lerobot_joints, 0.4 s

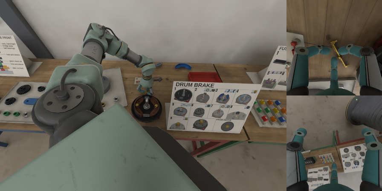R joints -10 123 25 108 -91 110 83, 363 -405 458, 0 0 -100, 0 100 0, 142, tips 0 -82 147, 71 41 147, -71 41 147. L joints 83 60 -124 92 -112 59 -73, 433 420 15, -1 0 -100, -6 -100 0, 23, tips 0 20 133, 17 -10 133, -17 -10 132. Torso joints 490. Base. Head 48 54. Camera 74 54 676, 39 44 -81, 74 -67 0
{"right_j1.pos": -9.8, "right_j2.pos": 122.7, "right_j3.pos": 24.6, "right_j4.pos": 108.5, "right_j5.pos": -91.2, "right_j6.pos": 110.2, "right_j7.pos": 83.2, "right_grip.pos": 100, "right_thumb_x.pos": 0.0, "right_thumb_y.pos": -81.8, "right_thumb_z.pos": 146.7, "right_index_x.pos": 70.7, "right_index_y.pos": 40.7, "right_index_z.pos": 146.7, "right_middle_x.pos": -70.7, "right_middle_y.pos": 40.7, "right_middle_z.pos": 146.7, "left_j1.pos": 82.9, "left_j2.pos": 59.7, "left_j3.pos": -124.0, "left_j4.pos": 92.3, "left_j5.pos": -112.5, "left_j6.pos": 59.0, "left_j7.pos": -72.9, "left_grip.pos": 16, "left_thumb_x.pos": 0.0, "left_thumb_y.pos": 19.9, "left_thumb_z.pos": 132.8, "left_index_x.pos": 17.0, "left_index_y.pos": -9.8, "left_index_z.pos": 132.6, "left_middle_x.pos": -16.8, "left_middle_y.pos": -10.0, "left_middle_z.pos": 132.5, "t1.pos": 490.1, "forward.pos": 0.0, "left.pos": 0.0, "turn_left.pos": 0.0, "pan.pos": 47.9, "tilt.pos": 54.0}

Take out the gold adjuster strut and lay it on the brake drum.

{"right_j1.pos": -9.8, "right_j2.pos": 122.7, "right_j3.pos": 24.6, "right_j4.pos": 108.5, "right_j5.pos": -91.2, "right_j6.pos": 110.2, "right_j7.pos": 83.2, "right_grip.pos": 100, "right_thumb_x.pos": 0.0, "right_thumb_y.pos": -81.8, "right_thumb_z.pos": 146.7, "right_index_x.pos": 70.7, "right_index_y.pos": 40.7, "right_index_z.pos": 146.8, "right_middle_x.pos": -70.7, "right_middle_y.pos": 40.7, "right_middle_z.pos": 146.8, "left_j1.pos": 82.0, "left_j2.pos": 59.4, "left_j3.pos": -123.9, "left_j4.pos": 91.9, "left_j5.pos": -112.6, "left_j6.pos": 58.2, "left_j7.pos": -72.5, "left_grip.pos": 17, "left_thumb_x.pos": 0.0, "left_thumb_y.pos": 19.8, "left_thumb_z.pos": 132.8, "left_index_x.pos": 17.0, "left_index_y.pos": -10.2, "left_index_z.pos": 132.6, "left_middle_x.pos": -17.0, "left_middle_y.pos": -10.2, "left_middle_z.pos": 132.6, "t1.pos": 490.1, "forward.pos": 0.0, "left.pos": 0.1, "turn_left.pos": 0.0, "pan.pos": 47.9, "tilt.pos": 54.0}
